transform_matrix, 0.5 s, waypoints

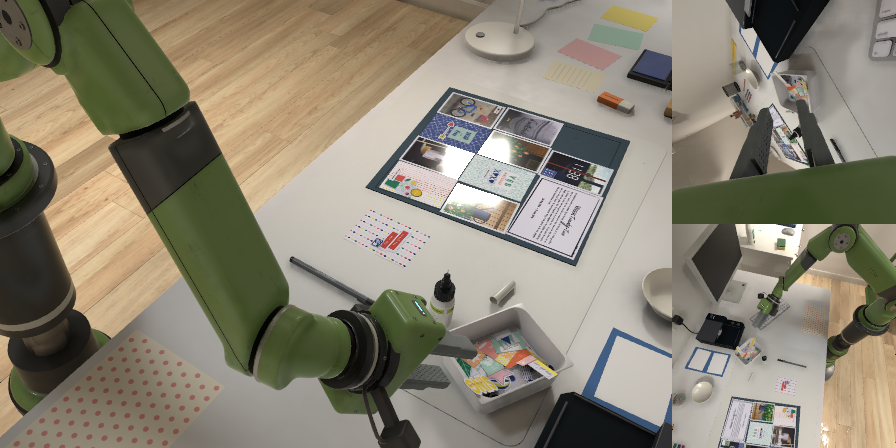R 534 140 129, 39 68 -62, -31 -54 -79, 31. Camera 649 -240 683, -41 60 -69, 83 56 0
matrix: 0.867 -0.309 0.392 0.534 -0.499 -0.536 0.681 0.140 -0.001 -0.786 -0.619 0.129; gripper: 0.031

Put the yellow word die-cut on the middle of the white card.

matrix: 0.857 -0.309 0.412 0.534 -0.515 -0.515 0.685 0.157 0.001 -0.799 -0.601 0.075; gripper: 0.025
